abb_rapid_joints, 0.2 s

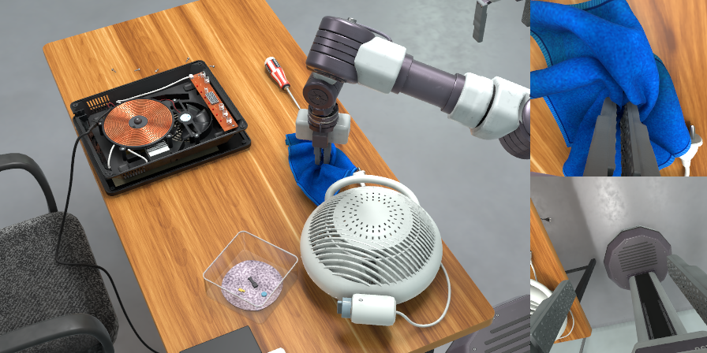R joints 132 -2 -88 98 -84 42 -167, 371 69 1063, 0 0 -100, 0 -100 0, 104. L joints -56 130 18 103 -43 11 99, 448 430 756, 0 0 -100, -58 -82 0, 8. Torso joints 605. Camera -767 1029 2171, 64 -24 -73, -40 -92 -4
T_ROB_R: MoveAbsJ [132.3,-1.5,-87.5,98.3,-83.7,41.9,-166.8], vmax, fine, tool0;
T_ROB_R: g_MoveTo 104.0;
T_ROB_L: MoveAbsJ [-56.2,130.0,18.3,102.7,-43.0,11.4,98.8], vmax, fine, tool0;
T_ROB_L: g_MoveTo 7.6;
Set_torso [605.4];

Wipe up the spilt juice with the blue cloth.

T_ROB_R: MoveAbsJ [132.3,-1.6,-87.6,98.1,-83.7,41.9,-166.9], vmax, fine, tool0;
T_ROB_L: MoveAbsJ [-58.2,131.8,19.8,100.7,-42.3,12.7,99.6], vmax, fine, tool0;
T_ROB_L: g_MoveTo 4.4;
